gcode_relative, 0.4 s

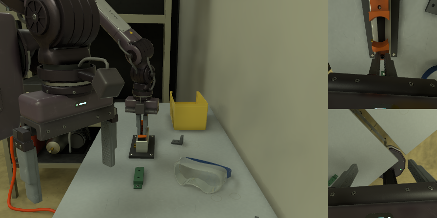R 441 47 254, 0 0 -100, 0 -100 0, 110. L 124 529 89, -1 -1 -100, 85 53 -1, 9. Base. Camera 751 -150 460, -59 75 -30, 78 62 2

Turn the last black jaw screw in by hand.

T2 G91 G1 X-1.3 Y-0.6 Z0.0 A-0.3 B-0.2 C-8.5 S7.6
